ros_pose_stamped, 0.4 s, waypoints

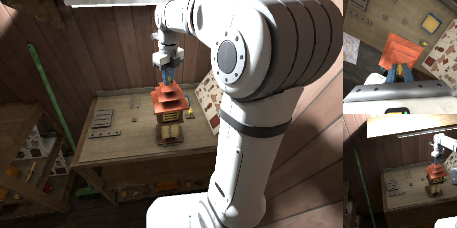R 519 104 376, -1 1 -100, 59 -80 -2, 18. Head -6 46. Camera 4 142 722, 69 -7 -72, -10 -100 0
pose: {position: {x: 0.5186, y: 0.1038, z: 0.3761}, orientation: {x: -0.950, y: -0.313, z: 0.002, w: 0.009}}
gripper: {position: 0.0183}
head: {pan: -0.097, tilt: 0.809}

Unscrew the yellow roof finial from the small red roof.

pose: {position: {x: 0.5178, y: 0.1040, z: 0.3798}, orientation: {x: -0.950, y: -0.313, z: 0.002, w: 0.008}}
gripper: {position: 0.0126}
head: {pan: -0.097, tilt: 0.808}
